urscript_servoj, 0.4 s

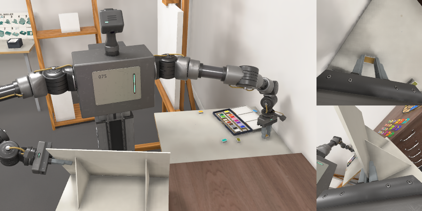R joints 83 82 -103 125 -11 31 -84, 418 -247 1065, 18 95 -27, 81 -30 -50, 3. L joints 87 58 128 63 60 7 -21, 228 802 816, 13 3 -99, 24 -97 0, 29. Torso joints 755. Base. Camera 1306 -180 1798, -82 26 -51, 30 95 0
servoj([1.4466, 1.4239, -1.7922, 2.1742, -0.1866, 0.5478, -1.4579]) # right
rq_move(248) # right
servoj([1.5260, 1.0170, 2.2308, 1.1013, 1.0463, 0.1157, -0.3715]) # left
rq_move(187) # left
set_torso([0.755])
set_base([0.000, 0.000, 0.0000])

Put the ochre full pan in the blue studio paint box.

servoj([1.4383, 1.4257, -1.7953, 2.1717, -0.1669, 0.5562, -1.4613]) # right
rq_move(255) # right
servoj([1.5912, 0.9808, 2.1112, 1.2155, 1.1005, 0.0767, -0.4381]) # left
rq_move(199) # left
set_base([0.000, 0.000, 0.0001])
